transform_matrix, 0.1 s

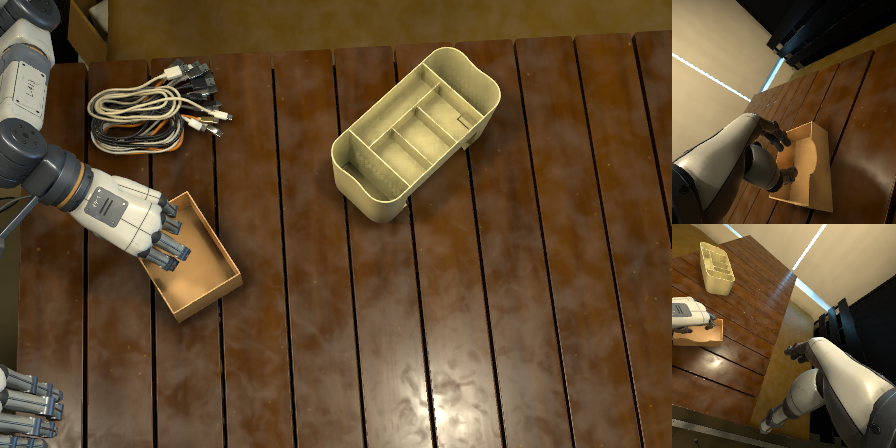R 550 -39 303, 0 0 -100, 79 62 0, 96, tips 15 -12 123, 21 106 124, 4 106 125, -13 107 122, -28 104 102. L 493 203 81, 21 25 -95, -96 -15 -25, 30, tips 15 -24 124, 23 -70 125, 6 -69 125, -10 -41 66, -21 -39 60. Camera 879 44 1266, -19 26 -95, 76 65 2
right matrix: -0.616 0.787 0.004 0.550 0.787 0.616 -0.002 -0.039 -0.004 0.002 -1.000 0.303; gripper: 0.096; thumb: 0.015 -0.012 0.123; index: 0.021 0.106 0.124; middle: 0.004 0.106 0.125; ring: -0.013 0.107 0.122; little: -0.028 0.104 0.102
left matrix: 0.205 -0.957 0.206 0.493 -0.957 -0.152 0.248 0.203 -0.206 -0.248 -0.947 0.081; gripper: 0.030; thumb: 0.015 -0.024 0.124; index: 0.023 -0.070 0.125; middle: 0.006 -0.069 0.125; ring: -0.010 -0.041 0.066; little: -0.021 -0.039 0.060

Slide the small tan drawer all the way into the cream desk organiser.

right matrix: -0.616 0.788 0.004 0.550 0.788 0.616 -0.002 -0.039 -0.004 0.001 -1.000 0.303
left matrix: 0.052 -0.970 0.239 0.493 -0.970 0.008 0.242 0.209 -0.237 -0.245 -0.940 0.082; gripper: 0.037; thumb: 0.015 -0.021 0.124; index: 0.023 -0.073 0.125; middle: 0.006 -0.073 0.125; little: -0.021 -0.039 0.059
